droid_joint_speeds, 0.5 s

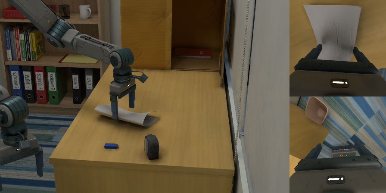R joints 59 -24 4 -13 -66 26, 692 69 39, 0 0 -100, 0 -100 0, 110. L joints 7 40 77 38 -88 14, 484 575 42, -1 3 -100, 37 -93 -3, 104. Torso joints 842. Camera 1751 -306 720, -73 57 -37, 61 79 0

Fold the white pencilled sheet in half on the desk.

[0.00, 0.00, 0.00, 0.00, 0.00, 0.00, 0.00, -0.04, 0.11, -0.11, 0.43, 0.14, -0.14, 0.05, 0.000]
